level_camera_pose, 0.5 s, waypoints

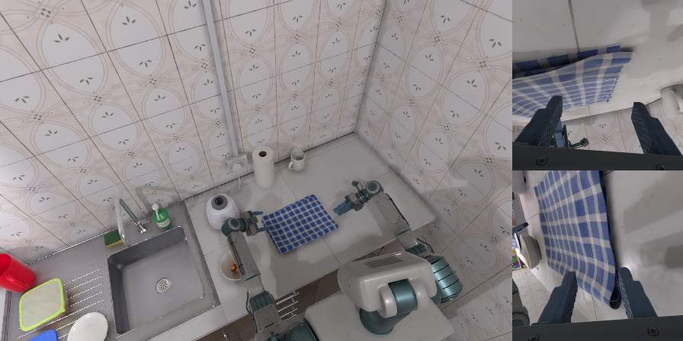R 312 1324 781, -80 55 -24, 52 84 15, 42. L -65 1306 737, 68 57 46, -37 -27 89, 71. Camera 2236, -6 77 63, 100 8 0
R578831445420555476552584515042 L484827434568557546463473589071

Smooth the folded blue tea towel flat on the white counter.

R581833436421555473552584518040 L486831432572553544447503584074
